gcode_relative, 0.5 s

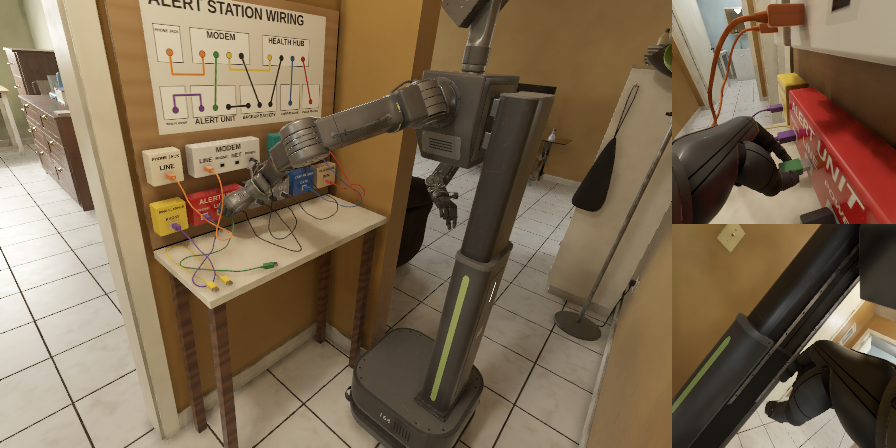R 52 -118 857, -45 35 -82, -57 60 56, 17, tips 13 19 105, 12 60 106, 5 37 63, -8 34 55, -18 33 50. L 542 490 911, 59 7 -80, 10 -100 -2, 4, tips 12 -27 105, 13 -50 106, 5 -38 52, -9 -36 47, -18 -35 43. Base. Camera -366 1019 1386, 58 -69 -44, -74 -67 7

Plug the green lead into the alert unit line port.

T1 G91 G1 X-0.4 Y-0.2 Z0.0 A0.0 B0.0 C0.0 S16.5
T2 G91 G1 X12.1 Y-1.9 Z0.1 A-0.2 B-0.1 C2.9 S0.0
T2 M100 (thumb) 0.8 -2.9 -1.2
T2 M100 (index) 0.6 2.1 -1.5
M100 (base) -0.2 0.1 0.0
